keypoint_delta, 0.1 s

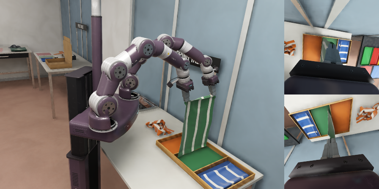R 283 460 1156, 26 95 17, -51 -1 86, 2. L 480 461 1281, 39 92 3, 47 -18 -86, 2. Base. Camera 885, 2 36 93, 100 -6 0

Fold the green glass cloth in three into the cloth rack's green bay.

R499500502497500505502500497 L500499501497501506501499498 B500500500
